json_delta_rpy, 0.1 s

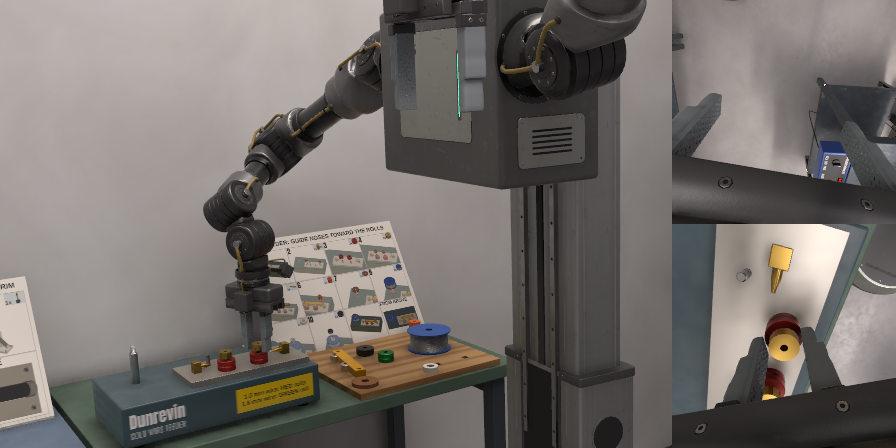R 311 -408 894, 0 0 -100, -54 84 0, 32. L 411 482 1386, 0 0 -100, 0 100 0, 110. Base. Camera 849 1226 1417, -40 -90 -17, -91 41 -5

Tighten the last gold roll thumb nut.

{"right": {"rotation": {"roll": 0.0, "pitch": 0.0, "yaw": 12.2}}}
